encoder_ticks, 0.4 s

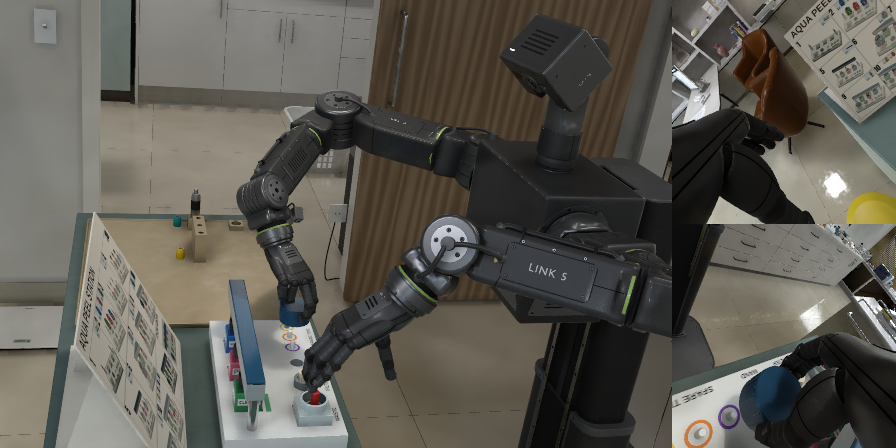R joints 96 43 -109 102 129 -61 -76, 430 -102 128, 0 -1 -100, -49 87 -1, 45, tips 13 12 105, 20 69 105, 5 69 105, -9 35 47, -18 35 43. L joints -3 105 14 124 86 -62 42, 453 344 290, 0 0 -100, -100 0 0, 81, tips 13 10 103, 18 -89 104, 3 -90 105, -11 -90 102, -24 -88 86. Torso joints 786. Base. Camera 709 1143 836, -24 -89 -39, -97 21 11
3146,2542,803,3210,3511,1356,1183,45,13,12,105,20,69,105,5,69,105,-9,35,47,-18,35,43,2019,3247,2212,3453,3021,1344,2524,81,13,10,103,18,-89,104,3,-90,105,-11,-90,102,-24,-88,86,786,0,0,2048

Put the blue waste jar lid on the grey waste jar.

3127,2285,849,3064,3551,1287,1114,30,14,26,103,19,61,105,5,60,103,-9,35,47,-18,34,44,2022,3246,2213,3453,3024,1342,2522,81,13,10,103,18,-89,104,3,-90,105,-11,-90,102,-24,-88,86,784,0,0,2048
